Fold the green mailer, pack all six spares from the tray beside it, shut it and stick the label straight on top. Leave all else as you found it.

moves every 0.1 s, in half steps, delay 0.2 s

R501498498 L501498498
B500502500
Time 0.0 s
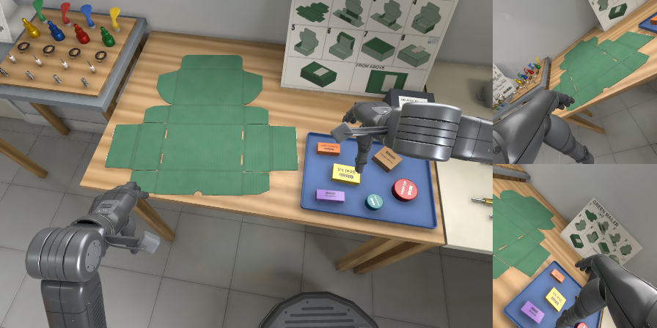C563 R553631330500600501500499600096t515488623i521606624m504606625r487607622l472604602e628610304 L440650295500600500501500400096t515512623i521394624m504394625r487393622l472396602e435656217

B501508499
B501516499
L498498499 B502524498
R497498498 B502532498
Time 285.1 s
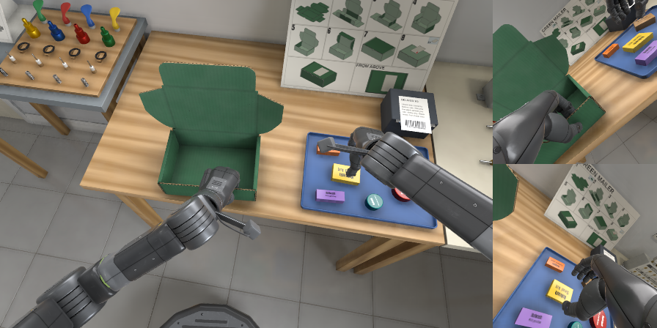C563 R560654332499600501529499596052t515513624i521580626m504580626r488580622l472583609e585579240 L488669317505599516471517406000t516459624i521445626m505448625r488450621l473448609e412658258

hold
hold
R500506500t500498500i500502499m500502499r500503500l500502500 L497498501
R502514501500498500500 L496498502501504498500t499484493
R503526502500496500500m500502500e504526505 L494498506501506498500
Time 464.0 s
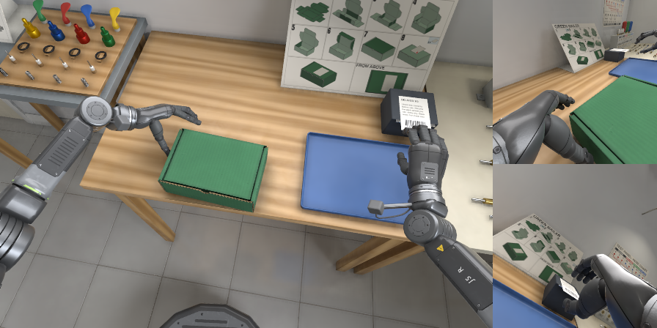C563 R597654342515558580511419557045t515517625i521577625m504577626r488578621l473580609e592608222 L454668358550583476439514422096t515512623i521395625m504393626r487393622l472396603e385628280

R529522514506500499500
R513510509
R503500502503502499500
hold
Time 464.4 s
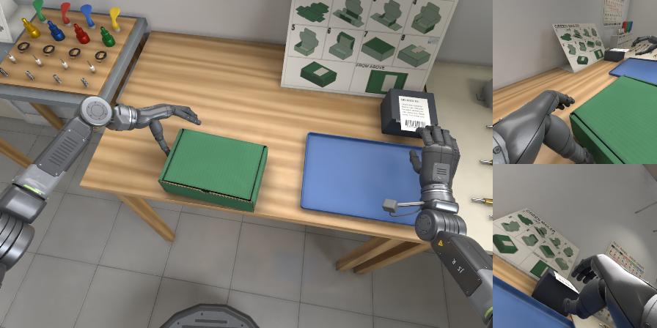C563 R606660346515554583510416553045t515517625i521577625m504577626r488578621l473580609e589612229 L454668358550583476439514422096t515512623i521395625m504393626r487393622l472396603e385628280

hold
hold
hold
hold
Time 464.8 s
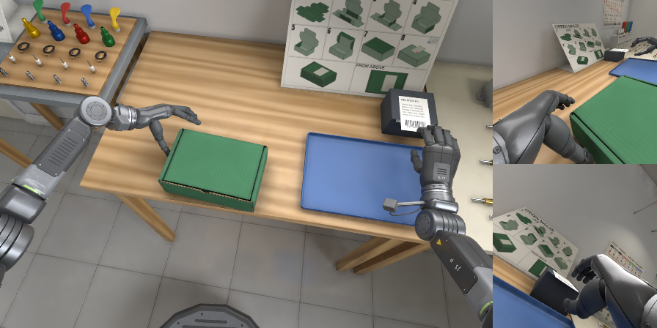C563 R606660346515553583510415552045t515517625i521577625m504577626r488578621l473580609e589613229 L454668358550583476439514422096t515512623i521395625m504393626r487393622l472396603e385628280

hold
R497496498
hold
hold
R498496499
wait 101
R498496503500502500500t500502500i500498500m500498500r500499500l500498500
R499498509500504500500t500505500i500493500m500494500r500493500l500493500
R499500516500508500500t500505500i500493500r500489500l500489500
R500502522500510500500t500505500i500495500m500494500r500495500l500495500
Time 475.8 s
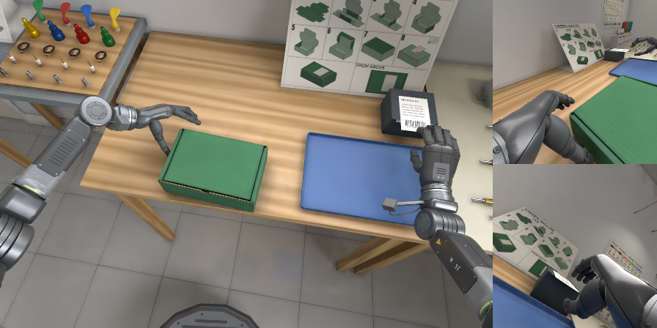C563 R606660347516553583511415552042t515518625i521576625m504576626r488577621l473579609e589613229 L454668358550583476439514422096t515512623i521395625m504393626r487393622l472396603e385628280

R500502526500512500500t500504500i500495500m500494500r500496500l500496500
R500500529501512498500t500504500
R502498527501508498500t500504499m500498499
R501496524500506500500t501512497i500494498m500497498
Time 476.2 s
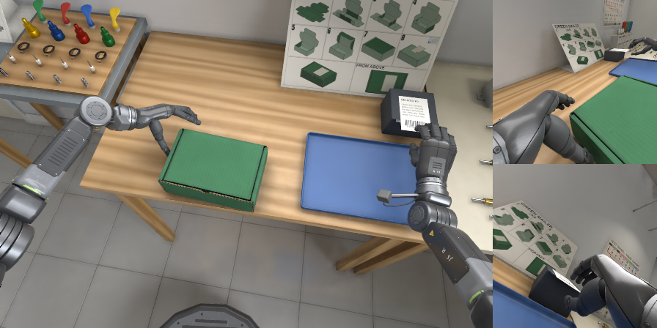C563 R607661351522553582514415551029t515524625i521568626m504567626r488568621l473570609e586616234 L454668358550583476439514422096t515512623i521395625m504393626r487393622l472396603e385628280

R501494520500504500500t500501500i501500500m500500499
R497496515500504500500i500501501m500501501
R500496507i500503501
hold
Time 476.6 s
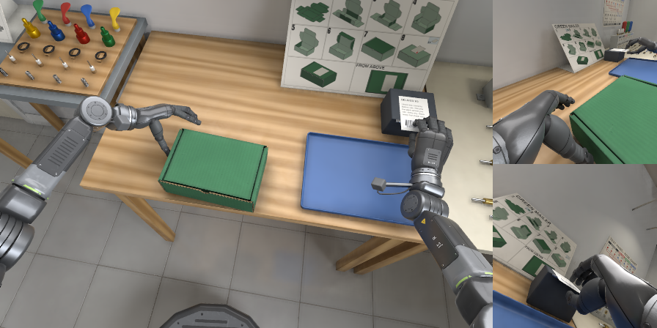C563 R608661356525553581516415551020t515530624i521565625m504565624r488567621l473569609e584617238 L454668358550583476439514422096t515512623i521395625m504393626r487393622l472396603e385628280

hold
hold
hold
hold
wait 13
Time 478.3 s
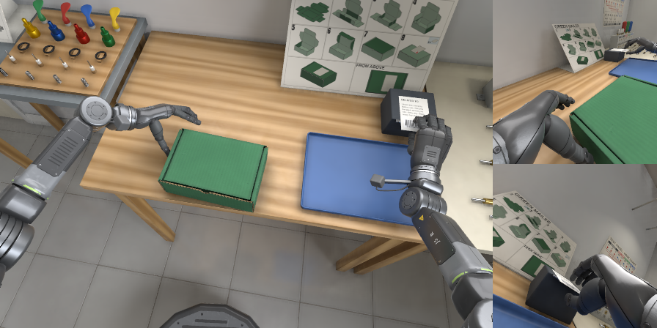C563 R608661357525553581516415551024t515527624i521566626m504567626r488567621l473569609e583618238 L454668358550583476439514422096t515512623i521395625m504393626r487393622l472396603e385628280

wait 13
Rt500501500i500499500m500499500
Rt500505500i500494500m500494500r500496500l500495500
R497494498
R497492498t500505500i500494500m500494500r500496500l500495500
Rt500504500i500494500m500494500r500496500l500495500
Rt500504500i500494500m500494500r500496500l500495500
Rt500504500i500494500m500494500r500495500l500495500
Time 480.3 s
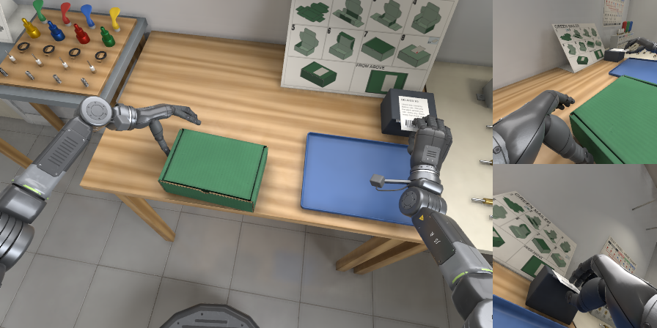C563 R607660357526553581516415551012t515533624i521560626m504560626r488563621l473564609e584617238 L454668358550583476439514422096t515512623i521395625m504393626r487393622l472396603e385628280

Rt500504500i500494500m500494500r500495500l500495500
Rt500504500r500495500l500495500
Rt500501499i500497499m500498499r500494500l500494500
Rt501510497i499494498m500497498r500491500l500493500
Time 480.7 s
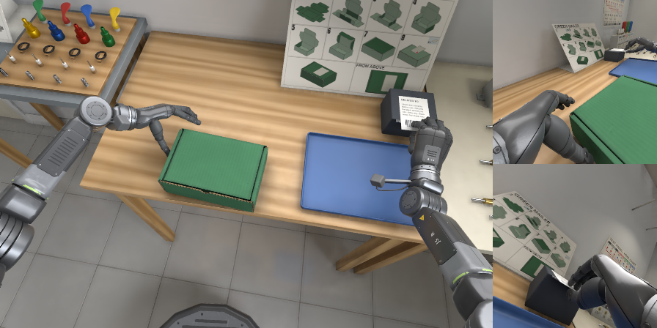C563 R607660357525553581516415550002t515536625i521553626m504553626r488557622l473557609e584617238 L454668358550583476439514422096t515512623i521395625m504393626r487393622l472396603e385628280

R498498499t502518493i499491496m500495497
Rt502522491i499488494m501494496
Rt502520492m501493496r501496498
Rt502520492i499488495m501492496r501495497
